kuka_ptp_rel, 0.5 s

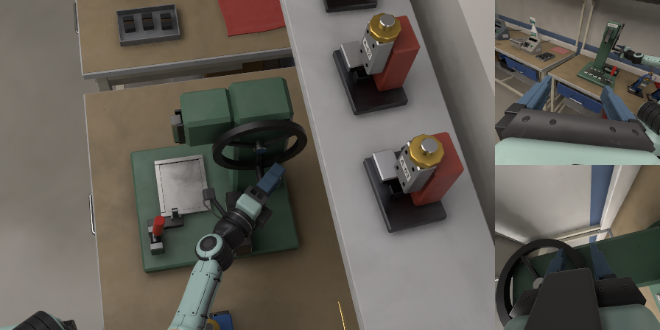R joints -37 -51 -69 109 3 -22 32, 194 -724 1100, 70 -71 -5, 0 8 -100, 49. L joints -26 -27 -18 133 61 48 75, 247 61 1159, 38 -90 -20, -92 -39 2, 94. Torso joints 280. Camera -361 -520 2413, 41 -10 -91, -17 -98 3

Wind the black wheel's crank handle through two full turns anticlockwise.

R: PTP_REL {A1 14.05, A2 -3.27, A3 9.84, A4 15.52, A5 1.47, A6 -4.32, A7 0.69}
R: GRIP(94.0)
